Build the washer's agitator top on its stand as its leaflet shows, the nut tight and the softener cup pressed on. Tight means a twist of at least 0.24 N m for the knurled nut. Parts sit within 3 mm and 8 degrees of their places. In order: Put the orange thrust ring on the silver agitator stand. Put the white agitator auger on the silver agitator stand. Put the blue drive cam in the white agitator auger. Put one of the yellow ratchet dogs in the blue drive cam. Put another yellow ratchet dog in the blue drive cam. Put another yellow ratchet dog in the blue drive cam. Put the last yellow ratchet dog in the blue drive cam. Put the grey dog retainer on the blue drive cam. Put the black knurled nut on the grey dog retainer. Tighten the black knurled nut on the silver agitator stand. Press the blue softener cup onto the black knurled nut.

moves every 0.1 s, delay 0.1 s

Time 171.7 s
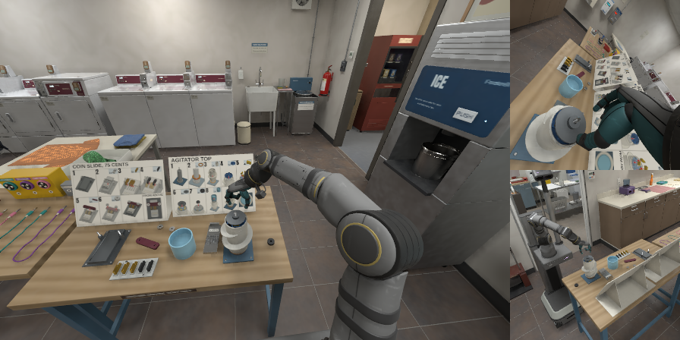C534 R485615368498600499405499533032t513509604i512569605m505536562e544559293

R554538509500521499500
R552549509500520499500
R549557508500519499500
R543562507500517499500
R538565506500515499500
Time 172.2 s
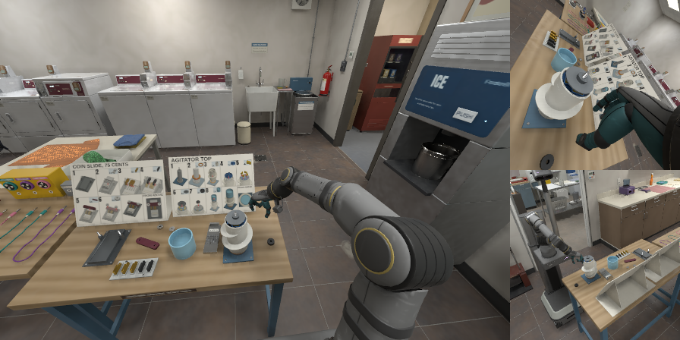C534 R505631371499600499418499557032t513509604i512569605m505536562e547557288

R531567505500514500500
R525566503500512500500
R517560502500510500500
R511552502500507499500
R506542502500505499500
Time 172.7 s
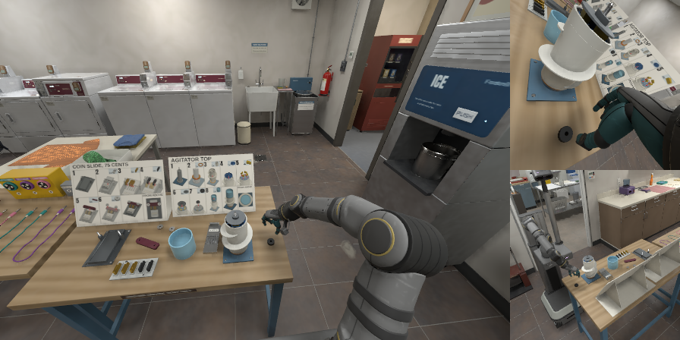C534 R515656373498600499429499570032t513509604i512569605m505536562e554563295

R503533501
R502521500500502500500
hold
hold
hold
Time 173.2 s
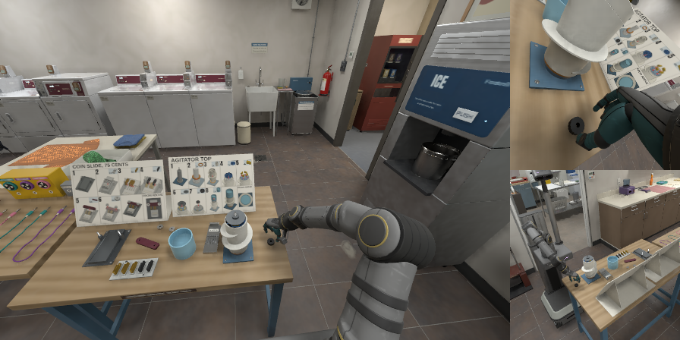C534 R516667373499600499431500573032t513509604i512569605m505536562e558568300

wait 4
R500507501
R499514501500501499500
R499520500
R500522499
R500520499
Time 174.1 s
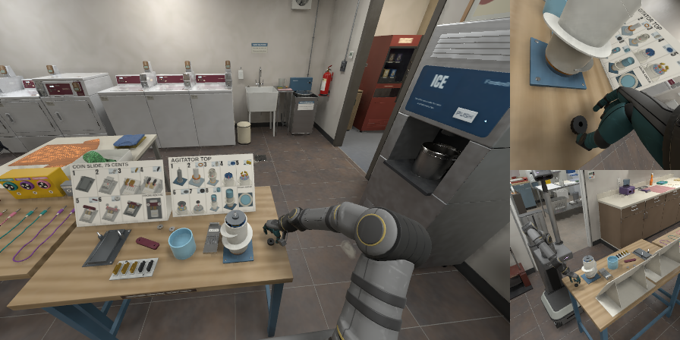C534 R516670373500600499432500573032t513509604i512569605m505536562e558570302

R500517499
R500512499
hold
hold
hold
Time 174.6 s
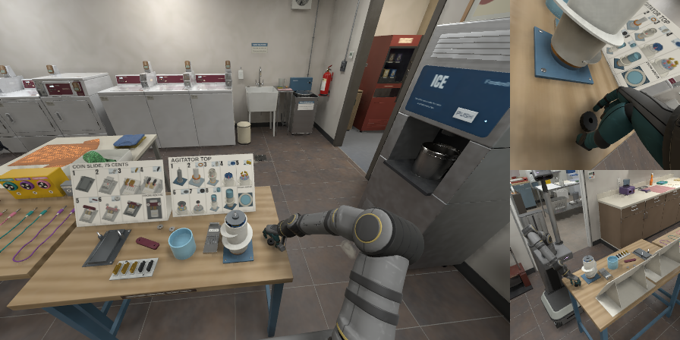C534 R516676372500600499432500573032t513509604i512569605m505536562e560573305

hold
Rt500503500i500497500
Rt500505500i500495500
Ri501495500
Rt500504500i501495500
Rt500504500i500495500
Rt500504500
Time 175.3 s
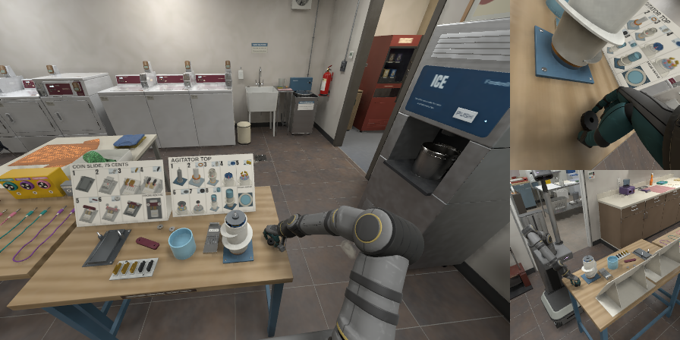C534 R516676372500600499432500573024t513513604i513564605m505536562e560573305

Rt500504500i500496500
Rt500504500i500496500
hold
Rt500499500i500501500
Rt500503500i501497500
Rt500507499i501493499m500500498
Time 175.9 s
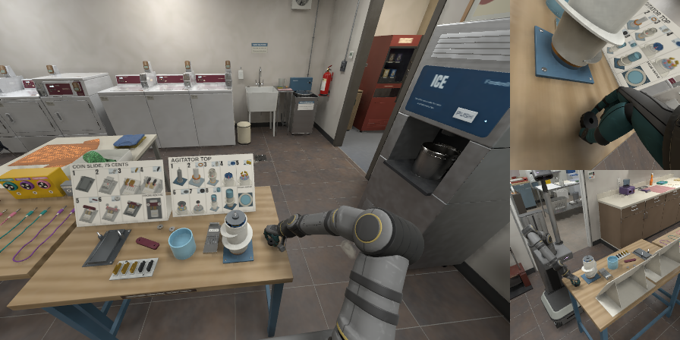C534 R516676372500600499432500573018t513517604i513560605m505536562e560573305

Rt500510498i501490498m500500497
hold
Rt501511498i501490498m500500497
hold
Rm500500497
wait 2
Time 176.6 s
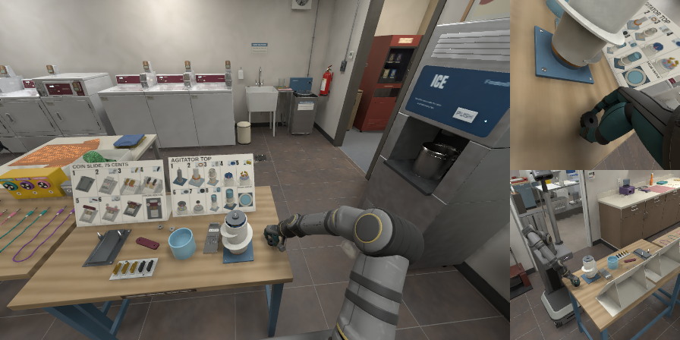C534 R516676372500600499432500573015t513519604i513558605m505536557e560573305

R500490500i501489497m500500498
R500480499
R499465499500499500500
R498454498500498500500m500501498
R495443498500497500500
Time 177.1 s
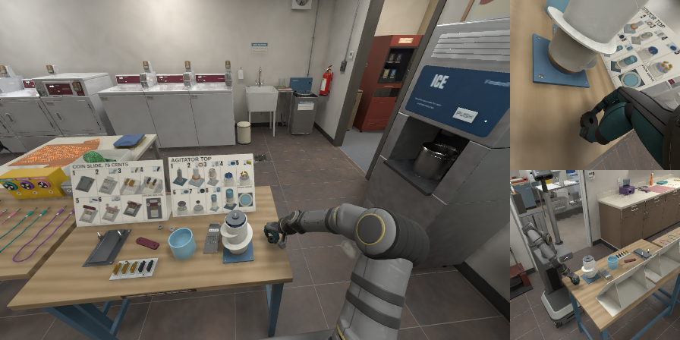C534 R516670372500600499432500573015t513519604i513558605m505536555e558570303

R491435498499495500500
R485430498499494500500
R479428498499493500500
R473429497500491500500
R467432495500490501500
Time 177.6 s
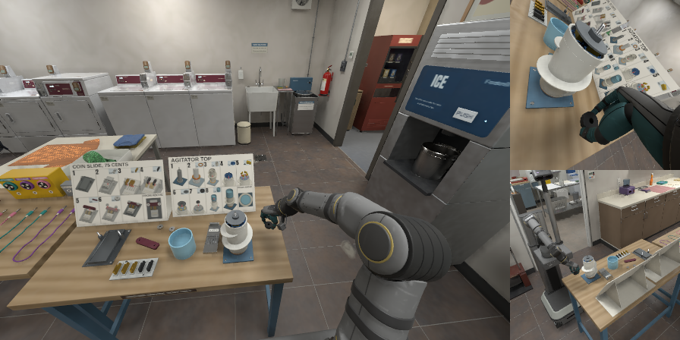C534 R511645371500600499427501568016t513519604i513558605m505537553e551560291

R461436494500488501500
R455440493500487501500
R450447492500485500500
R448455490500484500500
R451470491500484500500
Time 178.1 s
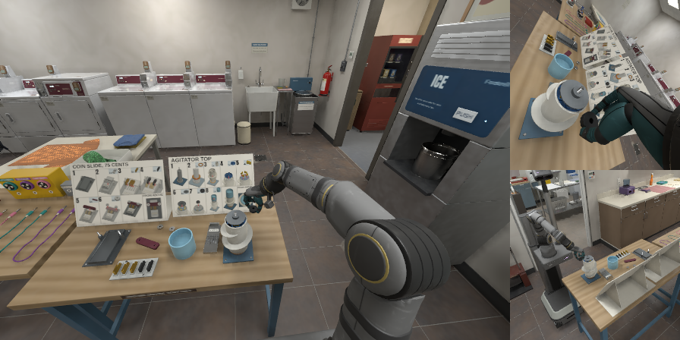C534 R495621369500600500416500555016t513519604i513558605m505537553e543555285

R457485492500485501500
R470501495500489501500
R484510497
R494511499
hold
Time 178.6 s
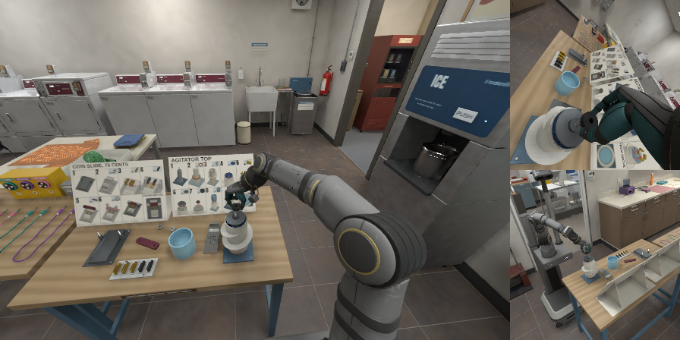C534 R482617366500600499409500541016t513519604i513558605m505537553e541557290

hold
hold
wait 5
R500501500
R498503499499499500500
R498505499
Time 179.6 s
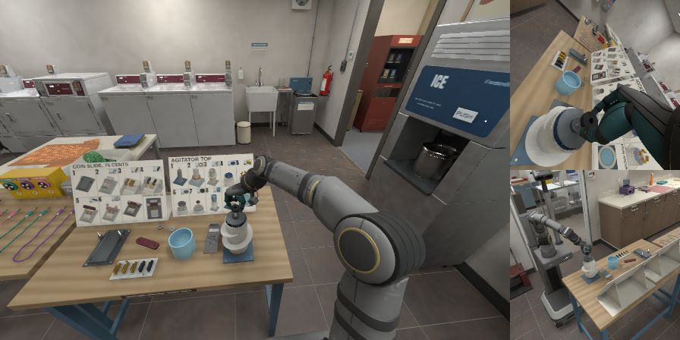C534 R481619366499600500409500541016t513519604i513558605m505537553e541557290

R498506499
R499507500
R500507500
R500507500
R501507500
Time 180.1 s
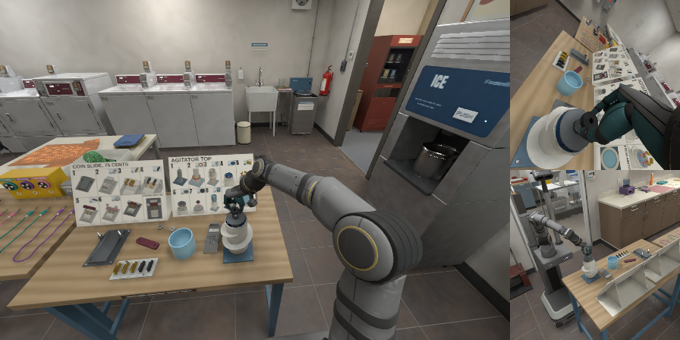C534 R480621366499600499408500540016t513519604i513558605m505537553e541558291

R501508500
R501508500
R500507500
R500504500500500499500
hold
